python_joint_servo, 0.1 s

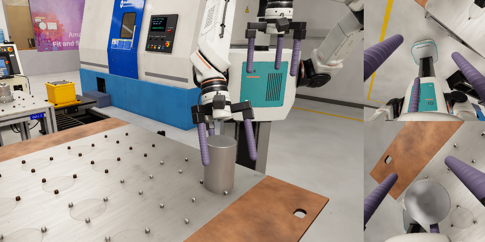R joints 156 -6 -11 105 50 -33 -72, 696 -261 88, 49 11 -86, 61 -75 25, 113. L joints 136 6 78 77 96 118 -152, 503 -101 267, 0 0 -100, 0 -100 0, 116. Torso joints 680. Camera 1267 -375 378, -95 3 -32, 3 100 0
right.servo_j([2.714, -0.109, -0.190, 1.825, 0.881, -0.578, -1.259])
right.gripper.move(0.113)
left.servo_j([2.379, 0.105, 1.358, 1.337, 1.683, 2.051, -2.648])
left.gripper.move(0.116)
torso.move(0.680)

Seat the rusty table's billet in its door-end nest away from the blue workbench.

right.servo_j([2.715, -0.113, -0.192, 1.823, 0.880, -0.584, -1.251])
right.gripper.move(0.116)
left.servo_j([2.379, 0.104, 1.357, 1.336, 1.683, 2.052, -2.649])
